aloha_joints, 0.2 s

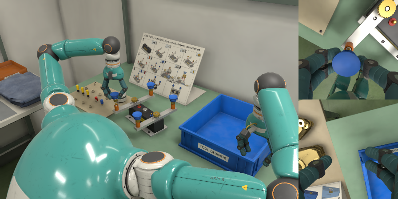R joints 107 111 -53 118 118 -105 -42, 368 -380 183, 0 0 -100, 15 99 0, 51, tips 0 -34 145, 12 34 147, -12 34 147. L joints 119 95 -64 128 -63 101 4, 366 270 146, -2 4 -100, 50 -87 -4, 22, tips 0 20 145, 12 -19 147, -12 -20 146. Torso joints 382. Camera -286 -602 774, 60 61 -52, 69 -72 -4
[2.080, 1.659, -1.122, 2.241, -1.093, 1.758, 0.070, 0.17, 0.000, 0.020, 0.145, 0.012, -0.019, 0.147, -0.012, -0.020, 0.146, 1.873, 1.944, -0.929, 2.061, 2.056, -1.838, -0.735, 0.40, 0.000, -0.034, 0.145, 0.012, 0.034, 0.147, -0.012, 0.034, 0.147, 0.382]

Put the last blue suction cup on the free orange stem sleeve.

[2.063, 1.649, -1.129, 2.252, -1.113, 1.747, 0.081, 0.06, 0.000, 0.003, 0.139, 0.012, -0.005, 0.142, -0.012, -0.008, 0.143, 1.873, 1.944, -0.928, 2.062, 2.057, -1.839, -0.734, 0.40, 0.000, -0.034, 0.145, 0.012, 0.034, 0.147, -0.012, 0.034, 0.146, 0.382]
